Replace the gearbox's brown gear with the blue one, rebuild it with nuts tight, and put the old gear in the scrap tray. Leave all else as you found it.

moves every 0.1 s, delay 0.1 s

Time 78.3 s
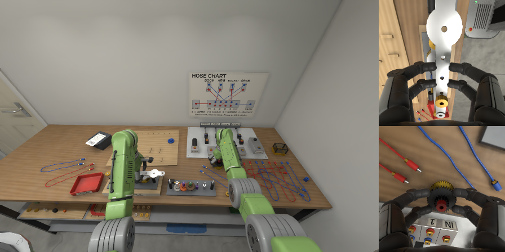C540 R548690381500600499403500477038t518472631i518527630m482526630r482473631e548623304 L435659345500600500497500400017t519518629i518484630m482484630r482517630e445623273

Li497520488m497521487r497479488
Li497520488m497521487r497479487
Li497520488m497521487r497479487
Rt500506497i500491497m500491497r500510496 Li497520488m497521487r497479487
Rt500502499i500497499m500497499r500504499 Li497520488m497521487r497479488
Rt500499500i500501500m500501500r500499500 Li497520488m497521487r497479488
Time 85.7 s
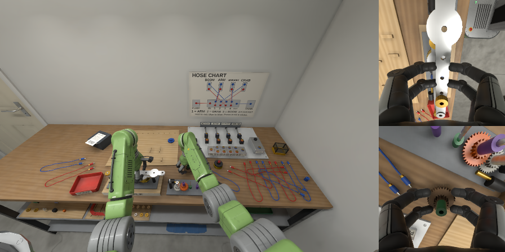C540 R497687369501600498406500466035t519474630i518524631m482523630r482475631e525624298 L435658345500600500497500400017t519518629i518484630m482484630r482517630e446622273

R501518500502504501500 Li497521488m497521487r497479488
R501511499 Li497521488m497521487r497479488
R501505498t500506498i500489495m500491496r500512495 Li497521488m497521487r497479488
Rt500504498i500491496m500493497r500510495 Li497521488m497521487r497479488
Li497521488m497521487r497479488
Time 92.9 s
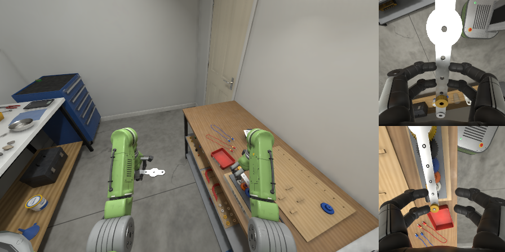C540 R568656342500600500403500477046t518469631i518531631m482531630r482469630e555621270 L435657345500600500497500400017t519518629i518484630m482484630r482517630e447620274

Li496521488m496521487r496479488 B505498547
Li496521488m496521487r496479488 B504498542
Li496521488m496521487r496479488 B503499535
Li496521488m496521487r496479488 B503500528
Li496521488m496521487r496479488 B502500521
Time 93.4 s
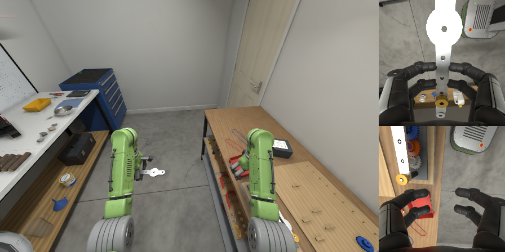C540 R567656342500600500403500477046t518469631i518531631m482531630r482469630e555621270 L435656345500600500497500400017t519518629i518484630m482484630r482517630e446620273

Li496521488m496521487r496479488 B501499514
Li496521488m496521487r496479488 B501499508
Li496521488m496521487r496479488
Li496521488m496521487r496479488
Li496521488m496521487r496479488
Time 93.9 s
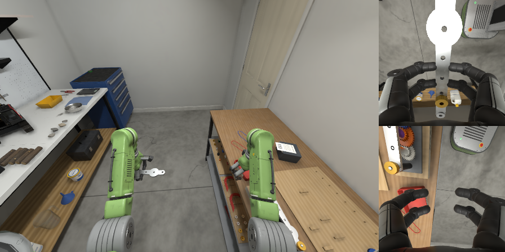C540 R568656342500600500403500477046t518469631i518531631m482531630r482469630e554621271 L435656345500600500497500400017t519518629i518484630m482484630r482517630e445620273

Li496521488m496521487r496479488
Li496521488m496521487r496479488
Li496521488m496521487r496479488
Li496521488m496521487r496479488
Li496521488m496521487r496479488
Li496521488m496521487r496479488
Li496521488m496521487r496479488
R504499498 Li496521488m496521487r496479488
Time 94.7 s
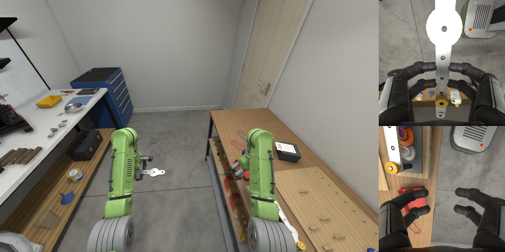C540 R568656342500600500403500477046t518469631i518531631m482531630r482469630e554621271 L435656345500600500497500400017t519518629i518484630m482484630r482517630e445620273

R511500497 Li496521488m496521487r496479488
R523501495 Li496521488m496521487r496479488
R537502493 Li496521488m496521487r496479488
R546502489 Li496521488m496521487r496479488
R549503486 Li496521488m496521487r496479488
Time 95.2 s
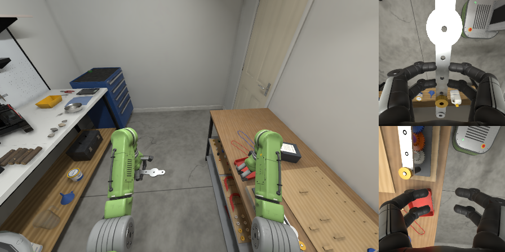C540 R578657340500600500403500477046t518469631i518531631m482531630r482469630e558621271 L435656345500600500497500400017t519518629i518484630m482484630r482517630e446620273

R549503483 Li496521488m496521487r496479488
R548502479 Li496521488m496521487r496479488
R546503475 Li496521488m496521487r496479488
R545504473 Li496521488m496521487r496479488
R543507471 Li496521488m496521487r496479488
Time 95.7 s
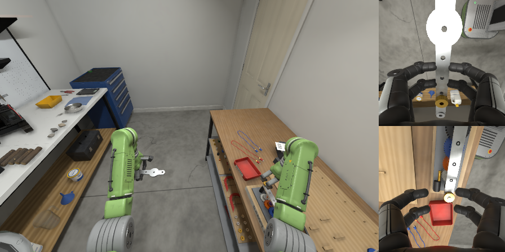C540 R604659331499600500403499477046t518469631i518531631m482531630r482469630e566621268 L435656345500600500497500400017t519518629i518484630m482484630r482517630e445620273

R542509470 Li496521488m496521487r496479488
R541511470 Li496521488m496521487r496479488
R541512470 Li496521488m496521487r496479488
R541514470 Li496521488m496521487r496479488
R541514471 Li496521488m496521487r496479488
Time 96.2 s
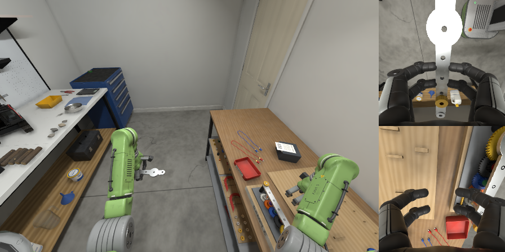C540 R627664315499600500403499477046t518469631i518531631m482531630r482469630e574624264 L435656345500600500497500400017t519518629i518484630m482484630r482517630e445620273

R542513473 Li496521488m496521487r496479488
R543513474 Li496521488m496521487r496479488
R543512475 Li496521488m496521487r496479488
R543512474 Li496521488m496521487r496479488
R543512472 Li496521488m496521487r496479488
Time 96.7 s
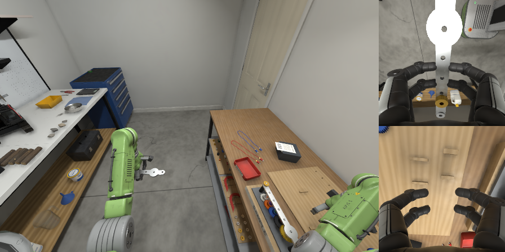C540 R651672300499600500403499477046t518469631i518531631m482531630r482469630e586624262 L435656345500600500497500400017t519518629i518484630m482484630r482517630e445620273

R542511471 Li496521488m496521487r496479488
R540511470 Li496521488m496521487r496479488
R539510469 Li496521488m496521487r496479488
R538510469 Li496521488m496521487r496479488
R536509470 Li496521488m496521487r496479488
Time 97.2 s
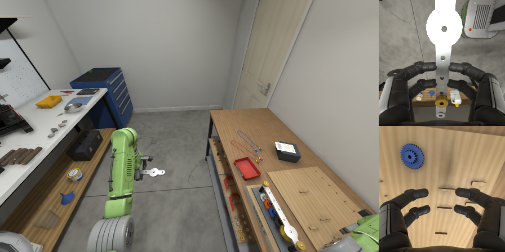C540 R673679284499600500403498477046t518469631i518531631m482531630r482469630e602621259 L435656345500600500497500400017t519518629i518484630m482484630r482517630e445620273

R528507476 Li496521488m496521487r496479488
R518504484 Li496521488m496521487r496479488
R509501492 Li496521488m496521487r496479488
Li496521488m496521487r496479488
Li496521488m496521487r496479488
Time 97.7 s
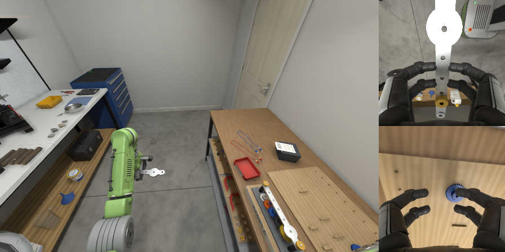C540 R687683273499600500403499477046t518469631i518531631m482531630r482469630e612615256 L435656345500600500497500400017t519518629i518484630m482484630r482517630e444620274

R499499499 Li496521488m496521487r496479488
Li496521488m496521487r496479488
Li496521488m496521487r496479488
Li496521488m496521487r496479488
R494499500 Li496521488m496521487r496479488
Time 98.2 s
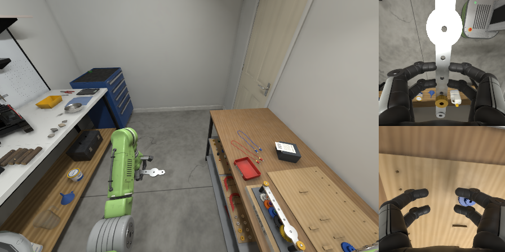C540 R687683273500600500403500477046t518469631i518531631m482531630r482469630e612615255 L435656345500600500497500400017t519518629i518484630m482484630r482517630e445620274

R486499501 Li496521488m496521487r496479488
R474499502 Li496521488m496521487r496479488
R462499503 Li496521488m496521487r496479488
R462499503 Li496521488m496521487r496479488
R471500501 Li496521488m496521487r496479488
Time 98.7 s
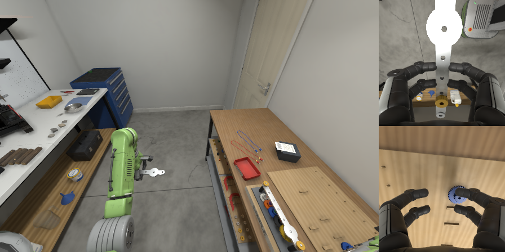C540 R677683275501600500403501477046t518469631i518531631m482531630r482469630e602622255 L435656345499600500497500400017t519518629i518484630m482484630r482517630e445621274

R484500501 Li496521488m496521487r496479488
R494500500 Li496521488m496521487r496479488
Li496521488m496521487r496479488
Li496521488m496521487r496479488
Li496521488m496521487r496479488
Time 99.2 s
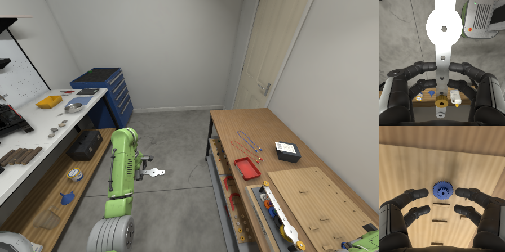C540 R669683275500600500403500477046t518469631i518531631m482531630r482469630e595626254 L435656345500600500497500400017t519518629i518484630m482484630r482517630e445620274

Li496521488m496521487r496479488
Li496521488m496521487r496479488
R497499499 Li496521488m496521487r496479488
Li496521488m496521487r496479488
Li496521488m496521487r496479488
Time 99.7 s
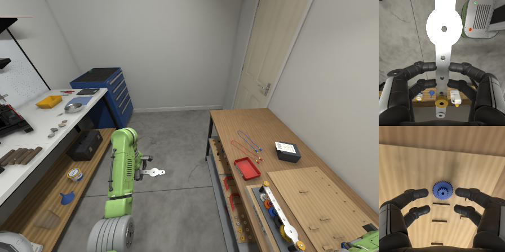C540 R669683275500600500403500477046t518469631i518531631m482531630r482469630e595626254 L435656345500600500497500400017t519518629i518484630m482484630r482517630e445620274

Li496521488m496521487r496479488
Li496521488m496521487r496479488
Li496521488m496521487r496479488
R498504499 Li496521488m496521487r496479488
R498511499 Li496521488m496521487r496479488
R498518499 Li496521488m496521487r496479488
R498522499 Li496521488m496521487r496479488
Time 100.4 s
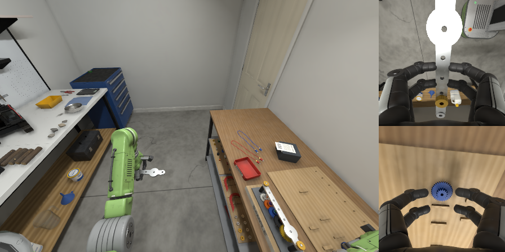C540 R668686275500600500403500477046t518469631i518531631m482531630r482469630e595627254 L435656345500600500497500400017t519518629i518484630m482484630r482517630e445620274

R498518500 Li496521488m496521487r496479488
R499511500501500499500 Li496521488m496521487r496479488
R499505499 Li496521488m496521487r496479488
Li496521488m496521487r496479488
Li496521488m496521487r496479488
